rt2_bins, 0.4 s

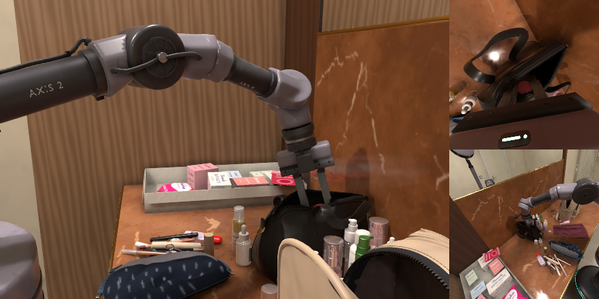R 682 222 118, 25 -14 -96, 89 -35 28, 33. Camera 325 -524 443, 19 95 -23, 98 -20 0

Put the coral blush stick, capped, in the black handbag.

0 133 128 129 130 122 123 200
